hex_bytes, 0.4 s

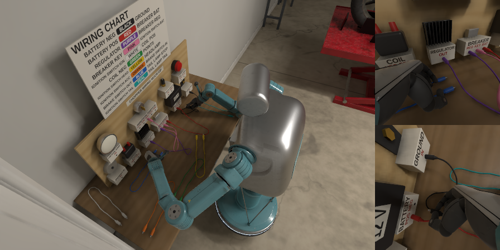R -69 1067 1000, -86 45 -24, 28 81 51, 1, tips 19 34 106, 18 56 108, 6 44 65. L -246 1098 656, 28 82 50, 87 0 -49, 11, tips 18 -29 106, 18 -65 107, 6 -44 74. Base. Camera 1927, -5 78 62, 100 6 0

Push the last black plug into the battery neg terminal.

9018328F97BE7F2889FFF800800800800800800800800800800800800800800800E48800800800800800800800800800800800800
